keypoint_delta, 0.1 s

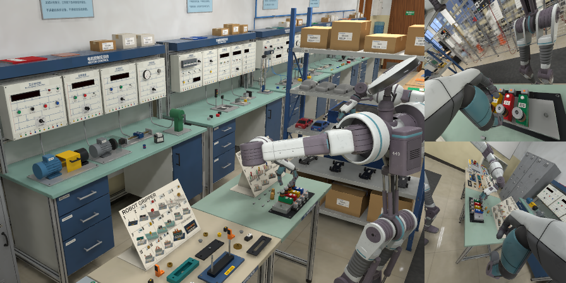R 882 785 2517, 0 100 0, -93 0 -36, 22, tips 24 29 133, 25 88 135, 9 54 92. L 442 1032 2153, 0 100 -1, -100 0 -5, 39, tips 21 -28 153, 34 -88 154, 9 -87 154. Base. Camera 1169, 0 34 94, 100 0 0

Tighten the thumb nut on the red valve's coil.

R500500500504500502496500498t500500500i500500500m500499500 L500502500504500500495500499t501500500i500500500m500501501 B500500500
